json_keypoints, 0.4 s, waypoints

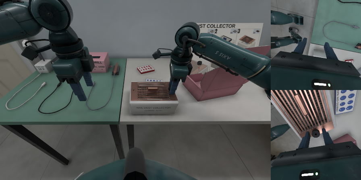R 466 -157 94, 0 0 -100, 98 -18 0, 41. L 378 161 161, 0 0 -100, 100 1 0, 60. Base. Head 0 42. Camera 113 0 399, 74 0 -67, 0 -100 0
{"right": {"points": [466.1, -156.4, 214.0, 436.0, -151.3, 93.9, 496.2, -162.2, 94.0]}, "left": {"points": [378.2, 161.3, 281.3, 418.5, 161.6, 161.3, 338.3, 161.0, 161.2]}, "base": [0.0, 0.0, 0.000], "head": [0.000, 0.734]}

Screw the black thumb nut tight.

{"right": {"points": [466.2, -156.2, 214.0, 455.8, -154.7, 94.0, 476.6, -158.7, 94.0]}, "left": {"points": [378.3, 161.3, 281.3, 418.5, 161.6, 161.3, 338.3, 161.0, 161.3]}, "base": [0.0, 0.1, 0.000], "head": [0.001, 0.734]}
